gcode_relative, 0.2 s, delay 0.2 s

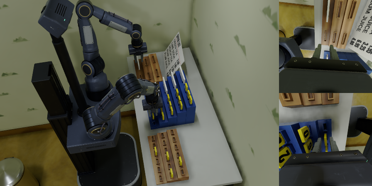R 371 -83 68, 0 0 -100, -100 -1 0, 28. L 344 269 183, 0 0 -100, 100 0 0, 28. Base. Camera 267 -1039 1370, 3 66 -75, 99 -13 -8

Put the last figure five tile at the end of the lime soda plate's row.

T1 G91 G1 X-3.9 Y-32.4 Z15.4
